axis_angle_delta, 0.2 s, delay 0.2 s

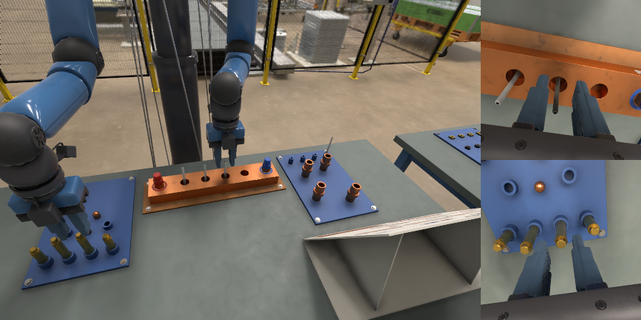R 570 -247 103, 0 0 -100, -1 100 0, 28. L 396 98 78, 0 0 -100, -1 100 0, 30. Base. Camera 912 -15 539, -72 22 -65, 25 97 5

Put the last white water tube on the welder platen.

right position: 0.0 0.0 0.0
left position: -2.0 5.1 2.3; rotation: 0.42 0.55 0.72 0.1; gripper: 2.6
